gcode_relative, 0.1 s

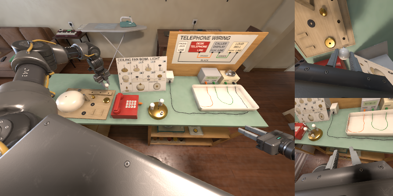R 450 -350 230, 59 50 -64, 64 -77 0, 35. L 519 545 135, 0 0 -100, 98 -19 0, 33. Base. Head 22 53. Camera 119 28 703, 56 22 -80, 37 -93 0

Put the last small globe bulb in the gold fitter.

T2 G91 G1 X-0.5 Y-20.9 Z16.6 A0.0 B-0.1 C3.9 S30.6
